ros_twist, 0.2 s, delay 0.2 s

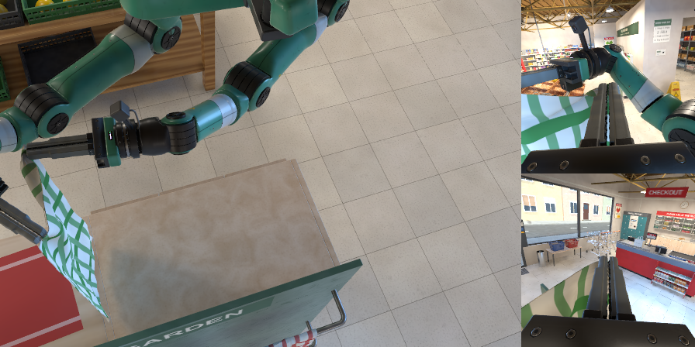R 475 -456 1723, 72 69 1, 69 -72 0, 2. L 317 -449 1703, -5 -100 4, -100 5 0, 2. Base. Camera 810 -250 2488, -41 19 -89, 27 96 8

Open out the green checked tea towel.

right_twist: {linear: {x: 0.000, y: 0.000, z: 0.000}, angular: {x: 0.00, y: 0.00, z: 0.00}}
right_gripper: {position: 0.001}
left_twist: {linear: {x: 0.000, y: 0.000, z: 0.000}, angular: {x: 0.00, y: 0.00, z: 0.00}}
left_gripper: {position: 0.005}
cmd_vel: {linear: {x: 0.000, y: 0.000}, angular: {z: 0.00}}
